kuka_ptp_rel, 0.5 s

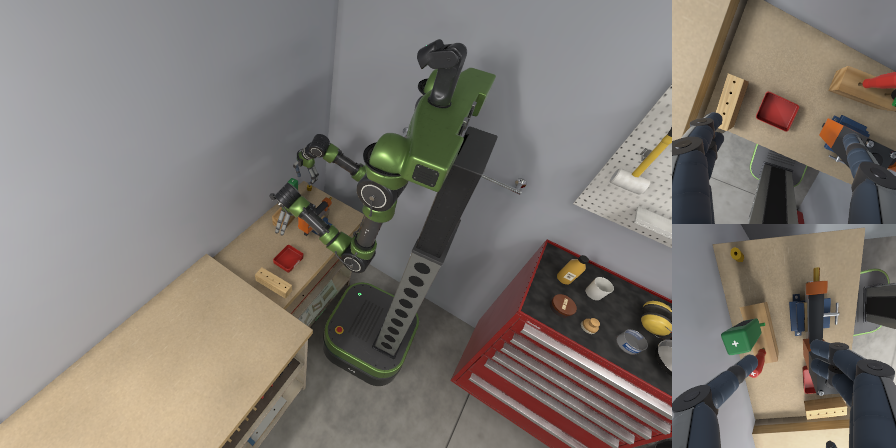R joints -16 8 111 -15 -81 -160, 542 -114 1033, 0 0 -100, -99 12 0, 57, tips 0 -38 145, 12 37 147, -12 37 147. L joints -3 -2 120 35 -95 113, 482 143 1024, 17 4 -98, 23 -97 0, 126, tips 0 75 145, 12 -74 147, -12 -74 147. Torso joints 751. Base. Camera -116 1002 2218, 25 -60 -76, -88 -47 8

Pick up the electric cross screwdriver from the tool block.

R: PTP_REL {A1 3.34, A2 7.86, A3 -12.67, A4 1.83, A5 5.36, A6 -1.82}
R: GRIP(57.0)
L: GRIP(95.5)
L: SET_thumb({thumb_x 0.0, thumb_y -19.7, thumb_z 0.5})
L: SET_index({index_x 0.0, index_y 20.0, index_z 0.5})
L: SET_middle({middle_x 0.0, middle_y 20.0, middle_z 0.5})
